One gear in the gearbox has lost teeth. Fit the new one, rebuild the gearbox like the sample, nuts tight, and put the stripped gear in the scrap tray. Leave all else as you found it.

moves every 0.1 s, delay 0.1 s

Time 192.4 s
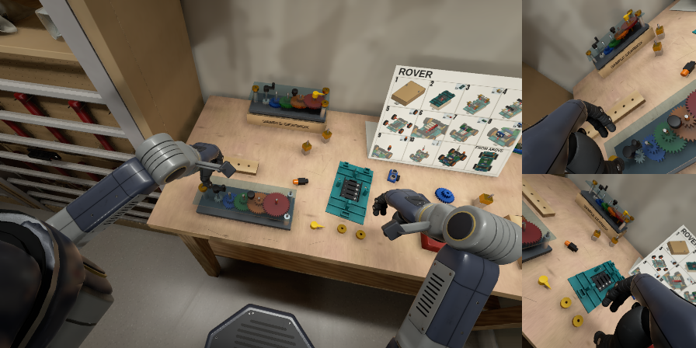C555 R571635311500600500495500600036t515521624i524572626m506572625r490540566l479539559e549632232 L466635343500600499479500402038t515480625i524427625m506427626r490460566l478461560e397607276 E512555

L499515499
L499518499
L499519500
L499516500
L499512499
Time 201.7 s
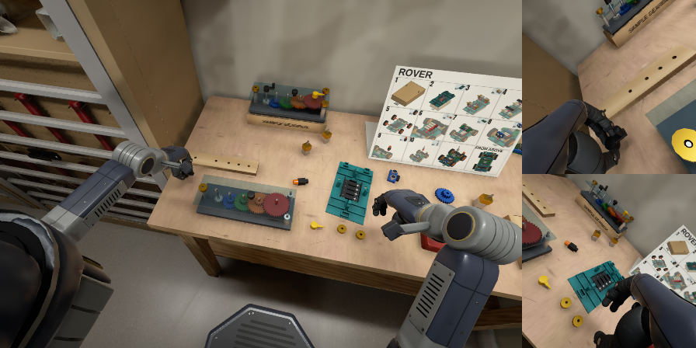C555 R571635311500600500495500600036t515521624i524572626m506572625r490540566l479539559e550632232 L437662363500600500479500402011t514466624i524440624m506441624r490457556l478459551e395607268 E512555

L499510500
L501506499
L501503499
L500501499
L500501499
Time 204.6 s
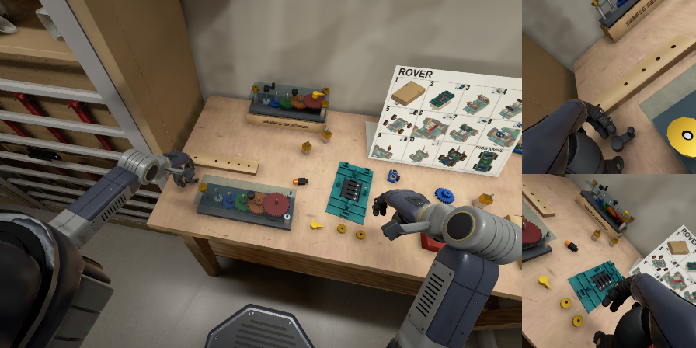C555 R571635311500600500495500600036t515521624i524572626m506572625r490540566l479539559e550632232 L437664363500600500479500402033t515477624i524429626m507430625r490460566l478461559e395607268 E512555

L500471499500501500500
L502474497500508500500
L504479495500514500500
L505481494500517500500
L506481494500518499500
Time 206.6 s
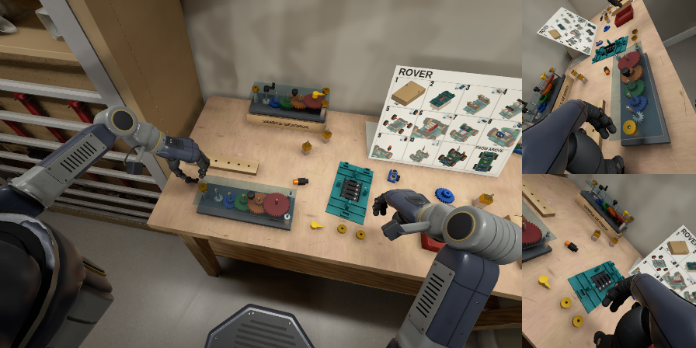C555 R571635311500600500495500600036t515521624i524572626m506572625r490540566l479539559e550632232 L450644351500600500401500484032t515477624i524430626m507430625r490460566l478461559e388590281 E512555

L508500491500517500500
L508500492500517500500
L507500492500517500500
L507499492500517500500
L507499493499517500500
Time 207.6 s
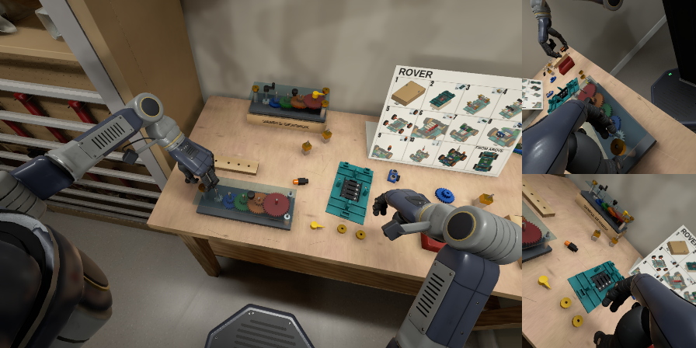C555 R571635311500600500495500600036t515521624i524572626m506572625r490540566l479539559e549632232 L456647345500600500412500547032t515477624i524430626m507430625r490460566l478461559e395588296 E512555

L500503499500508500500
L500501499500504500500
hold
hold
L501502498
L502505498
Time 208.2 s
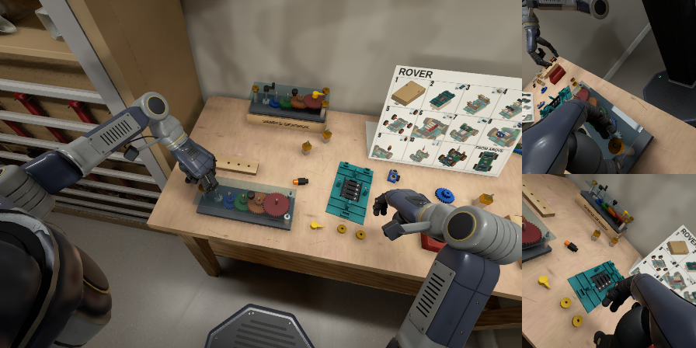C555 R571635311500600500495500600036t515521624i524572626m506572625r490540566l479539559e550632232 L456648345500600500415500553032t515477624i524430626m507430625r490460566l478461559e396588298 E512555

L502506498
L502505499
L501503499
hold
Lm499499500
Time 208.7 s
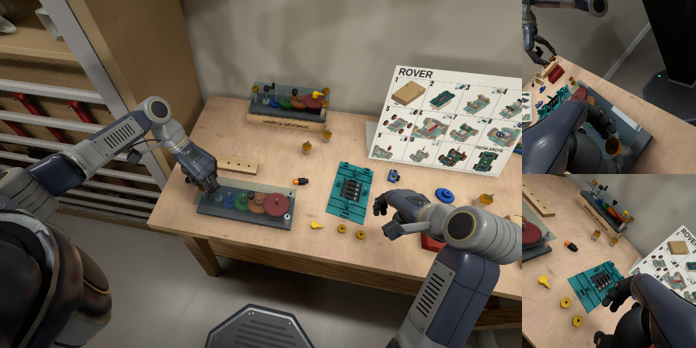C555 R571635311500600500495500600036t515521624i524572626m506572625r490540566l479539559e550632232 L457650345500600500415500553032t515477624i524430626m507431625r490460566l478461559e397589298 E512555

Lm499498500
Lt500496500i500505500m499504500
Lt500495500i500506500
Lt500495500i500506500
Lt500496500i500504500m500504500
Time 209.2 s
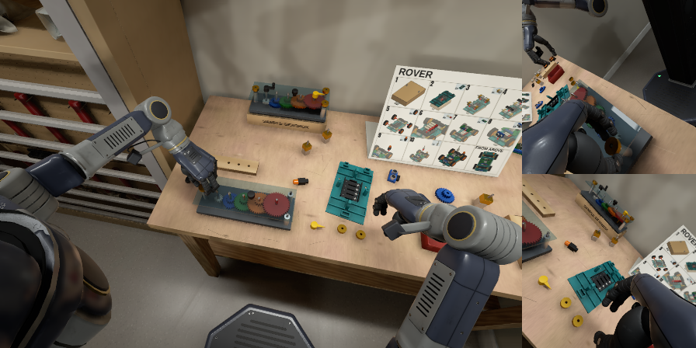C555 R571635311500600500495500600036t515521624i524572626m506572625r490540566l479539559e550632232 L457651344500600500416500553023t515473624i524435626m506434625r490460566l478461559e397589298 E512555

Lt500499500i500501500m501500500
Lt501493498i499503499m500502499r500500499l500500499
Lt501486496i499506498m500505498r500500497l501500497
Lt500492498i499504499m499503499
L501499499500499500500t501491498i500505499m500503499r500500497l501499497
L501499499500492500500t501489497i499506498m500504498r500500497l501500498e495499494
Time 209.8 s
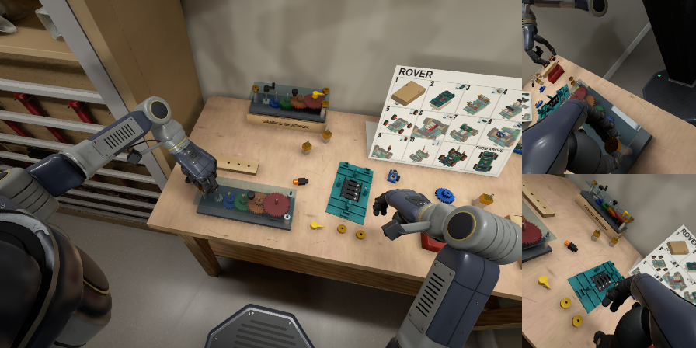C555 R571635311500600500495500600036t515521624i524572626m506572625r490540566l479539559e550632232 L457651345500600500415500553019t515471624i523437625m506436624r490460563l479461557e397589298 E512555

L501500499501482500500t501487496i499507498m500505498l500500498
L501500499501471500500t502484495i499507497m499506498r500500497l500500498
L501499499500463500500t503483494i499508497m499506498l500500498e485509468
L501499499500460500500t505485495i498507497m499505498r500499497l500499498
L501499499500460500500t507483495i498508498m500506498l500499498
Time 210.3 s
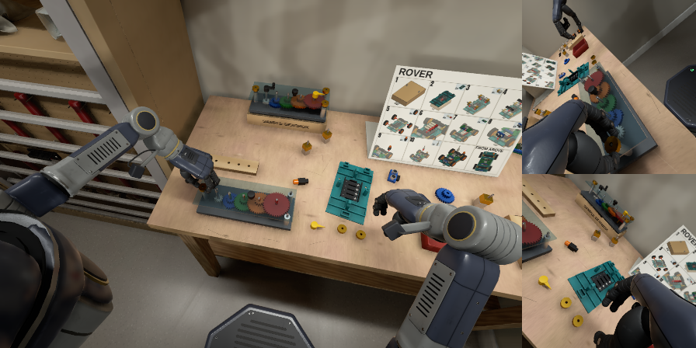C555 R571635311500600500495500600036t515521624i524572626m506572625r490540566l479539559e550632233 L457651345500600500400500507017t511469623i524438625m506437624r490460559l479460553e390593283 E512555

L501499499500459500500i498509497m500507497r500499498e491505468
L501499498500459501500t507489497i499506498m500503499l500499499
L502499498500460501500t506489497i499506498m500503499r499499499l500499499
L502499498500460500500t506487496i499508497m500504498e506518476
L502499497501459500500t506484495i498509497m500505498r500499499
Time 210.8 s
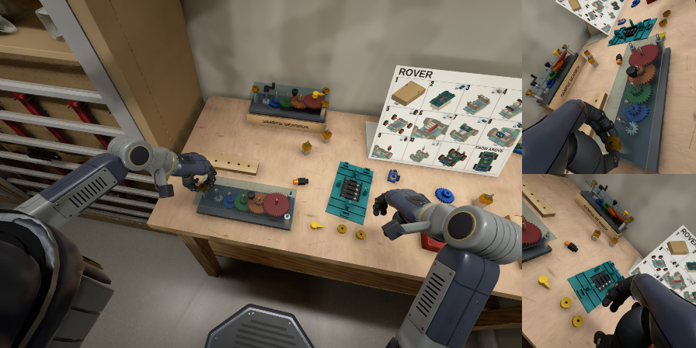C555 R571635311500600500495500600036t515521624i524572626m506572625r490540566l479539559e550632232 L456651345499600499424499435015t514468623i524438625m506439624r490458557l479459551e388598267 E512555

L502499497500459500500r500499499
L502499498500459500500t506482495i498511497m499507498
L502499498500459501500
L502499499500459501500
L502499499500459501500t505484495i499510497m500505498
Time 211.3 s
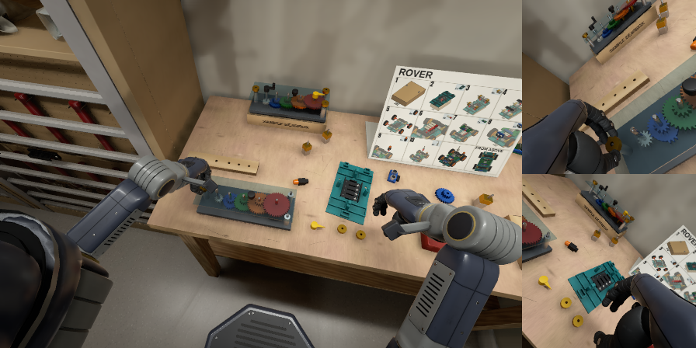C555 R571635311501600500495500600036t515521624i524572626m506572625r490540566l479539559e550632232 L456651345501600500493500400014t514468624i523438625m505440624r490457556l479458551e407618260 E512555

L502499499500459501500t505488496i499507498m501502499
L502500499500459501500t505492498i499505499m501500500e544520517
L502500498499460500500t505494498i499503499m500499500
L502500498499462500500t504496499i499502499m500498501r500500501e523503532
L502500499499469501500t503497499i500502499r500500502l500500502
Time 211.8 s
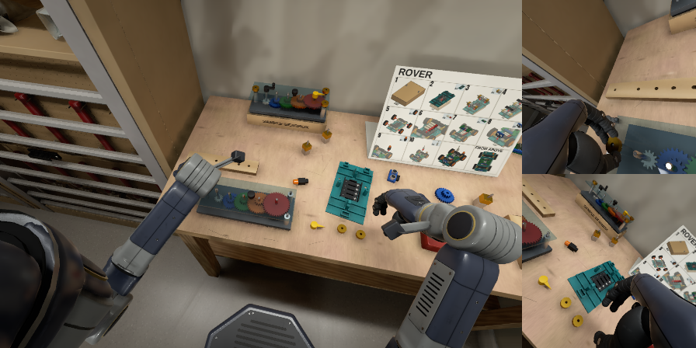C555 R571635311500600500495500600036t515521624i524572626m506572625r490540566l479539559e549632233 L456650345501600500565500424016t515469624i523438625m506438624r490457556l479458551e427627270 E512555

L501500499499477501500t503496499i500504499m500501500r500501503l500501502
L500500498499486501500t502490497i499506498m500505498l500501502
Lt501484495i499508497m500508496r500501500
Lt501487497i499506498m500507497r500499498l500499499
L500500498t500486496i499507498m500508497
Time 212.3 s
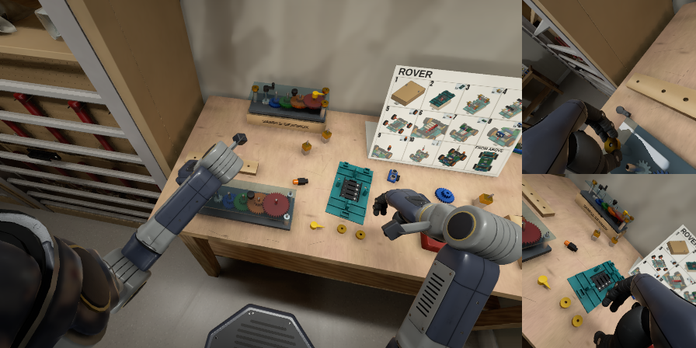C555 R571635311500600500495500600036t515521624i524572626m506572625r490540566l479539559e549632232 L456650344500600500584500446015t517468624i524440625m506437625r490458558l479459553e429626276 E512555

Lt500488496i499506498m500507497
Lt500496499i499502499m500503499r500501501l500501500
Lt500501500i500499500m500499500r500501501l500501501
Lt500502500i500498500m500498500
Lt500503500i500497500m500497500
Lt500504500i500497500m500497500
hold
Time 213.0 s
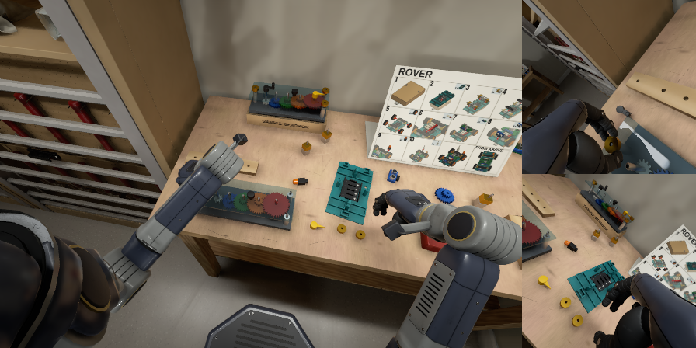C555 R571635311500600500495500600036t515521624i524572626m506572625r490540566l479539559e549632232 L456650344500600500584500446021t517471624i524436625m507434625r490458558l478459553e429626277 E512555

Lt500501500
L500499499501501500500t499501500i500497500m500499500r500501504l501501502
L500499499500510500500t499501500l501502503
L500500499500520500500t498502500i500497500r500501506l500501505
L500500499500527500500r500501505l500500504e504508465
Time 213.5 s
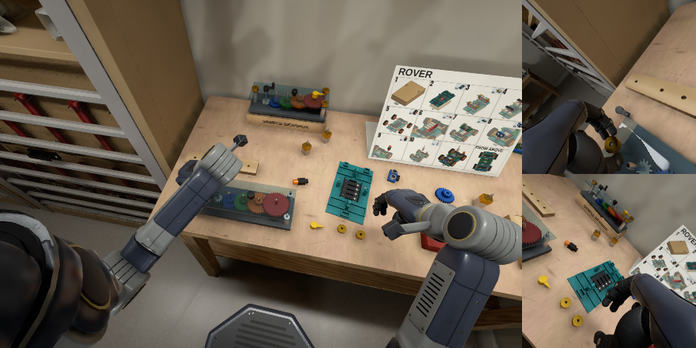C555 R571635311500600500495500600036t515521624i524572626m506572625r490540566l479539559e549632232 L456650344500600500578500437027t516474624i524432625m507432625r490459561l479461555e428627272 E512555

L500500498500532500500l500500503e523513453
L500500498500534499500l500500502e545513448
L500499499500533500500
L500499500501531501500m500499500e560502471
L500499501501531500500
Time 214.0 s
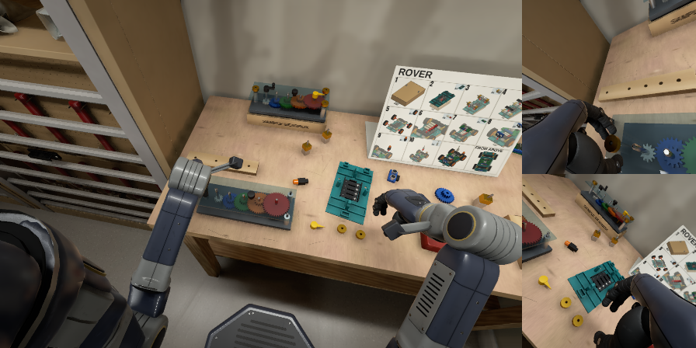C555 R571635311500600500495500600036t515521624i524572626m506572625r490540566l479539559e549632233 L456651345500600499528499404029t515475624i524431625m507432625r490460566l479461559e451632250 E512555

L499500500500537500500
L498499499501545500500
L499500499501549500500e450498516
L500500499500550500500
L499501498499550500500
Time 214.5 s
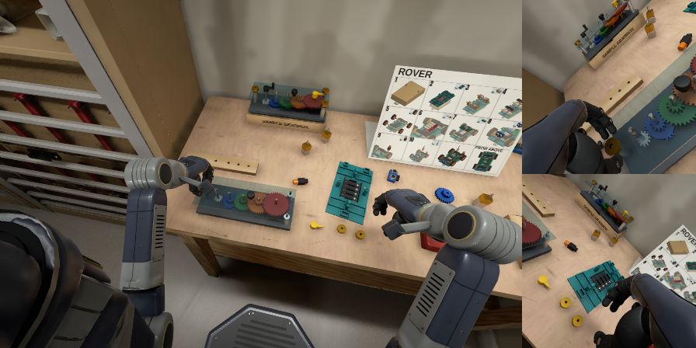C555 R571635311500600500495500600036t515521624i524572626m506572625r490540566l479539559e549632233 L456650345499600500451500413030t515475624i524431625m507431625r490460566l479461560e433631256 E512555

L499500498499549500500
L499499498499549500500
L500499498499550499500
L500499499500550499500
L500499499500549500500
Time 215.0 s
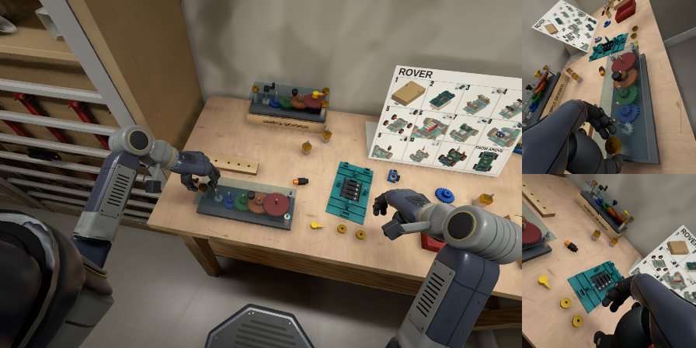C555 R571635311500600500495500600036t515521624i524572626m506572625r490540566l479539559e550632233 L457651345500600500400500490030t515475624i524431625m507431625r490460566l479461560e410617277 E512555

L500499499500541500500e491473541
L500499499500530500500
L500500498500517500500
hold
hold
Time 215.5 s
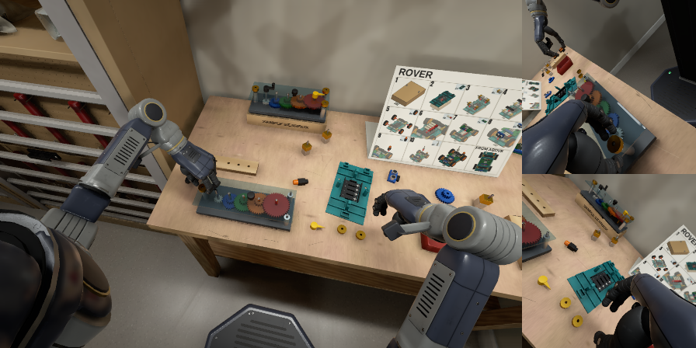C555 R571635311500600500495500600036t515521624i524572626m506572625r490540566l479539559e549632232 L457650345501600500411500546028t515475624i524431625m506433624r490460566l479461560e407608290 E512555

Lm501497501
Lt500499500i500501500m500500501
Lt500496500i500504500m500503501
hold
Li500504500m500503500
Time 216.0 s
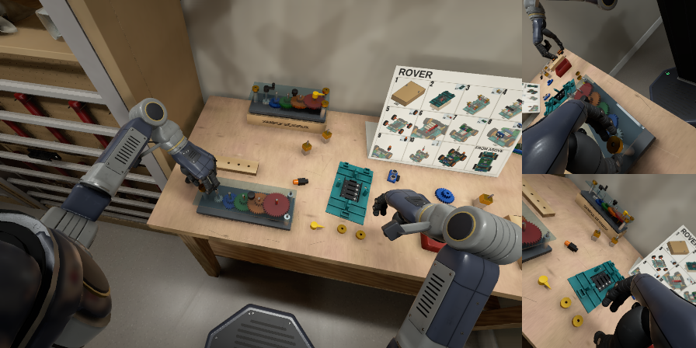C555 R571635311500600500495500600036t515521624i524572626m506572625r490540566l479539559e550632232 L457650345501600500411500546023t515473624i524434625m506436625r490460566l479461560e408609290 E512555

L500500498500500501500t500501500i500499500m501500500
Lt500494499i499502500m500503499r500499499l500500499
Lt501485496i499505498m500506497r500500497l500500497
Lt502480494i499509497m499509496
Lr500500497l501500497
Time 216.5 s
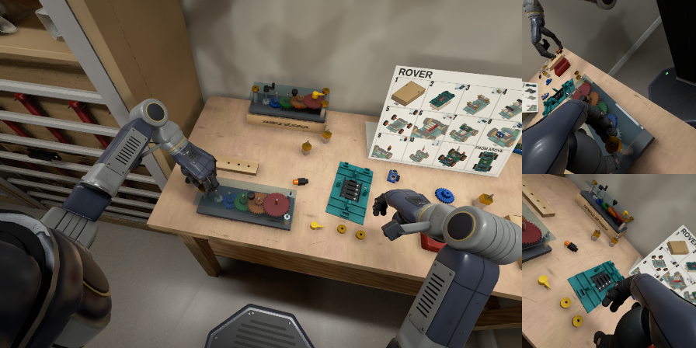C555 R571635311500600500495500600036t515521624i524572626m506572625r490540566l479539559e550632232 L457651345500600500411500546018t515470624i523437624m506437624r490460563l479461557e408609290 E512555

Lt501483495m499509497r500500497l501499498e505504501
Lt501488497i499504499m500507498l501499498e512510499
Lr500500497l500500498e515512499
Ll500500498e516511499
L501499499500499500500t501486496i499505499r500499497l500500498e515511499
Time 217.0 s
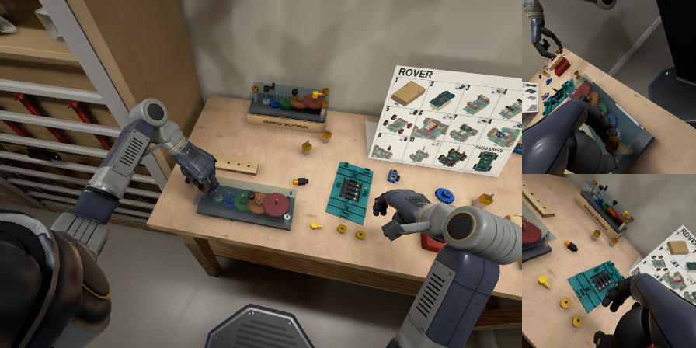C555 R571635311500600500495500600036t515521624i524572626m506572625r490540566l479539559e550632232 L457651345500600500411500546018t515470624i523437624m506437625r490460559l479460554e413613289 E512555

L501500499500492500500t501485496m500508497l500499498
L500499499500483500500t501483494i499507498m500509496r500499498
L501499499500472500500t501481494m500510496r500499498l500499499
L501500498500464501500i499507498r500499499
L501499498500461501500r500499499l500499499
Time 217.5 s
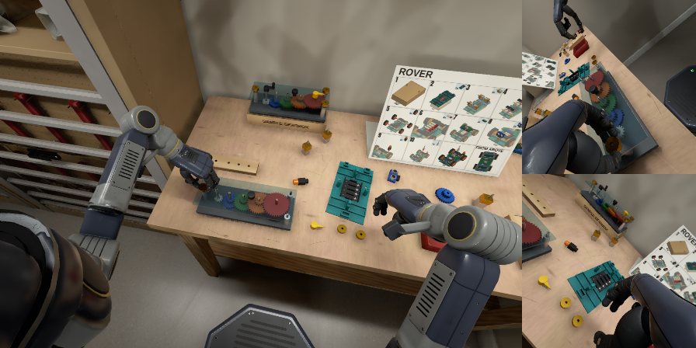C555 R571635311500600500495500600036t515521624i524572626m506572625r490540566l479539559e550632232 L457650345500600500400500507017t514470624i524438624m507438625r490458556l479459551e419621279 E512555

L501499499500461500500t503481494r500498499
L501500499501461500500
L501500499501460500500
L501499499500460500500
L501500499500461500500
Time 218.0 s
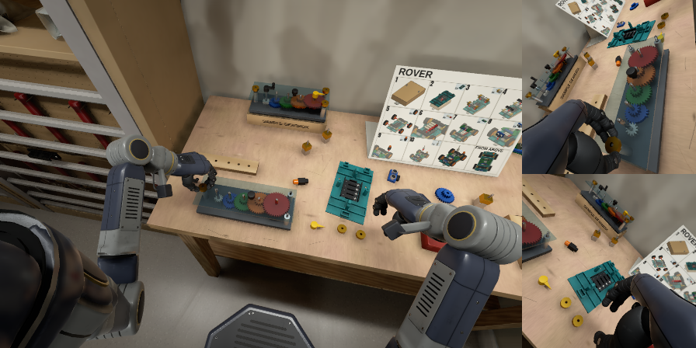C555 R571635311500600500495500600036t515521624i524572626m506572625r490540566l479539559e549632233 L456650345500600500423500436017t513470624i524438624m507437625r490457556l478458551e435631261 E512555

L501500499500461501500
L501499499500461501500t505481494
L501500499500460500500
L501500499500460500500
L502500498500461501500
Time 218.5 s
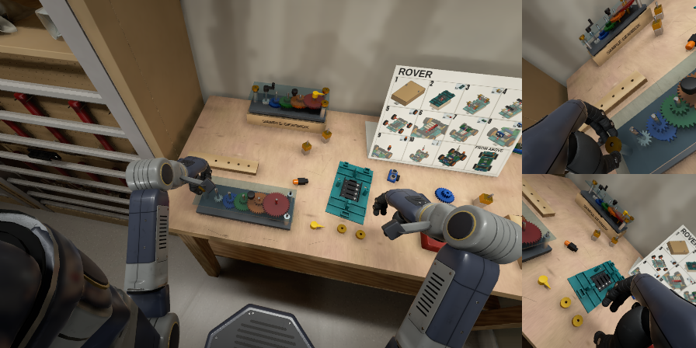C555 R571635311500600500495500600036t515521624i524572626m506572625r490540566l479539559e549632233 L455650345501600499489499401017t515470624i524437625m507438625r490457556l478458551e450632250 E512555

L502500498500461501500
L502500499500461501500
L502500500500461501500
L501500500500461500500
L501500500500462500500
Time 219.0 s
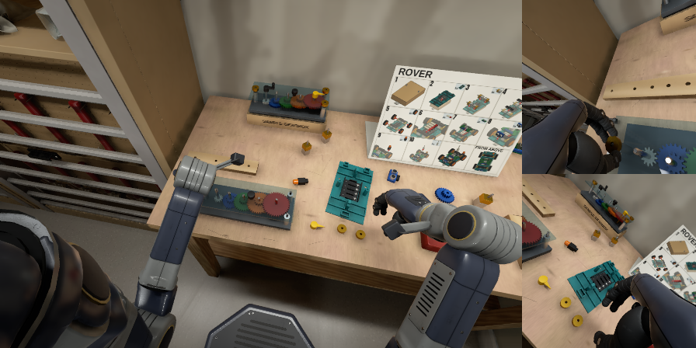C555 R571635311500600500495500600036t515521624i524572626m506572625r490540566l479539559e549632233 L456650345501600500560500420017t515469624i524437625m507438625r490457556l478458551e442632259 E512555

L501499500500469501500e481492542
L501499500500478501500
L501499500500488500500
hold
Lt504482494i498508497
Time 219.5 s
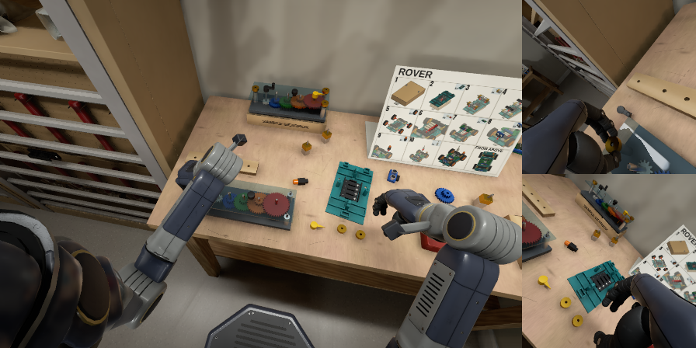C555 R571635311500600500495500600036t515521624i524572626m506572625r490540566l479539559e549632232 L456650344500600501585500447017t515469624i524437625m507438625r490457556l478458551e437630271 E512555

hold
Lt503486496i498506498m499508497
Lt501495499i500502500m500503499
Lt500501500i500499500m500499500
Lt500502500i501498500m501498500
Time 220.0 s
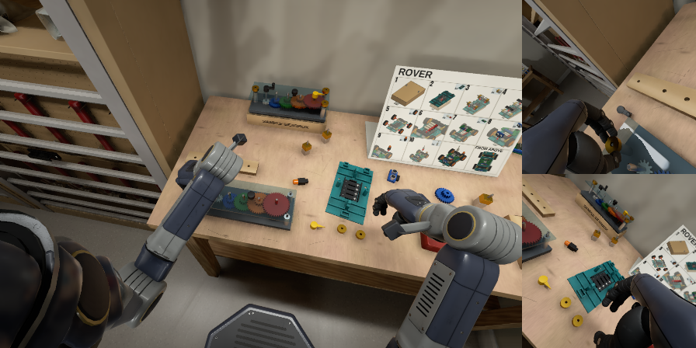C555 R571635311500600500495500600036t515521624i524572626m506572625r490540566l479539559e549632233 L456650344500600501584500446019t514470624i524436625m506436625r490457556l478458551e437630271 E512555

Lt500503500i500497500m500497500
L500500500t500503500i500497500m500497500
Li500498500
Lm500498500r500501501l500500501
L500499499500501500500i500499500r500502504l500502504
L500499499500510500500t501501501l500501503
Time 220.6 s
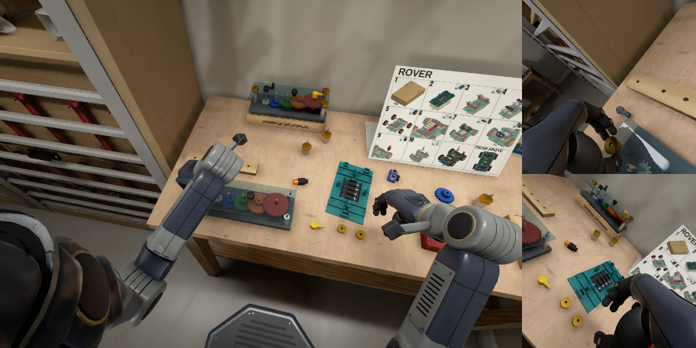C555 R571635311500600500495500600036t515521624i524572626m506572625r490540566l479539559e549632232 L456650345500600500584500446027t514474624i524433625m506432625r490457556l478458551e437630271 E512555

L500500498499522500500m500499500r500502506l500502505
L500501498499533500500i500499501r500501504l500500503
L500500498500541500500t500501500r500500504l500500503
L500499499501544500500r500500504l501501503
L500499499501545500500
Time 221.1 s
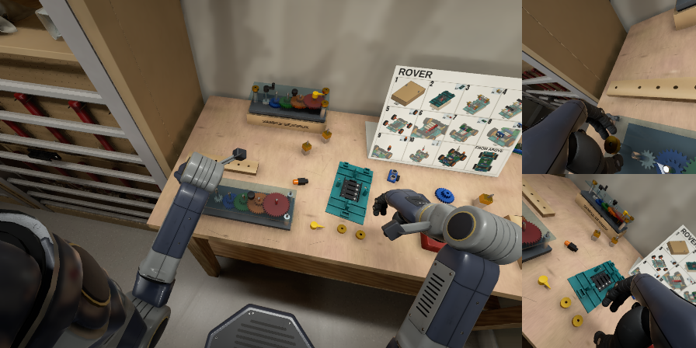C555 R571635311500600500495500600036t515521624i524572626m506572625r490540566l479539559e549632233 L456651345500600499542499409029t515475625i524431626m506431625r490459563l478460557e447632252 E512555

L500499500501546500500
L499499500501548499500
L499499499500549499500
L500500499500550500500
L500500499500550500500e457495529
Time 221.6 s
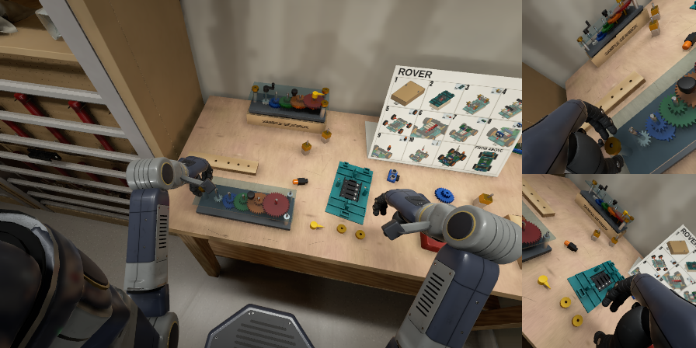C555 R571635311500600500495500600036t515521624i524572626m506572625r490540566l479539559e549632233 L456650345499600499454499411030t515476625i524431626m506431625r490460566l479461559e443632256 E512555

L499500499500550499500
L499500498499550499500
L500500498499550500500
L500499499499549500500
L500499499499549500500
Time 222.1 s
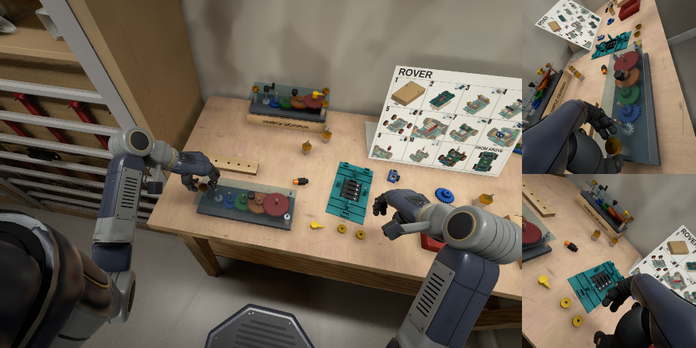C555 R571635311500600500495500600036t515521624i524572626m506572625r490540566l479539559e550632232 L457651345499600500401499487030t515476625i524431626m506431625r490460566l479461559e421623276 E512555

L500499499500543499500e482475538
L500499498500532499500
L500499497499519500500
L500500497499508501500
Lm501497501
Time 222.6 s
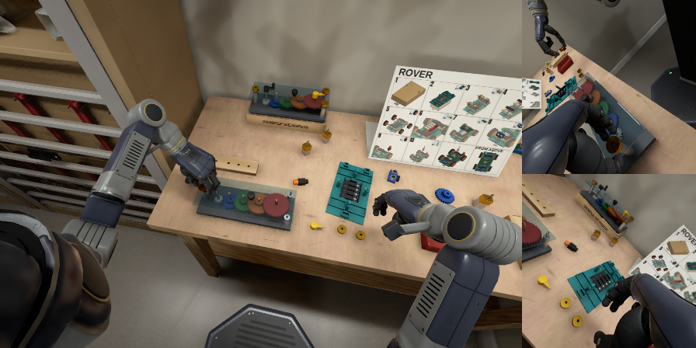C555 R571635311500600500495500600036t515521624i524572626m506572625r490540566l479539559e550632232 L457650345500600500411500546029t515476625i524431626m506433625r490460566l479461559e416615289 E512555

Lm501496501
L501500498500500500500t500498500i500502500m501498501
Lt500494500i500506500m500503501
Lt500494500m500504501
Lt500495499i499503499m500502500
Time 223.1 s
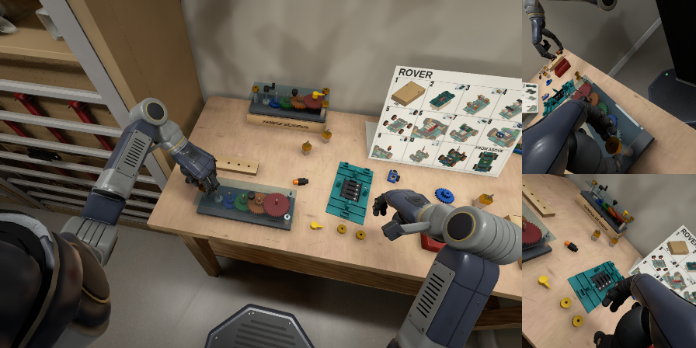C555 R571635311500600500495500600036t515521624i524572626m506572625r490540566l479539559e550632232 L457650345500600499411500546023t515472625i524435626m507435626r490460566l479461559e416615289 E512555

L501500499t501488497i499506498m500505498r500500498l500499498
Lt502481494i498509497m499508496r500500497l500500497
Lt502479493i499509497m499509496
L501499499501495500500t502478492i499509497m499509496r500500497l500500498
L501499499501486500500t502479493r500500497l501499498
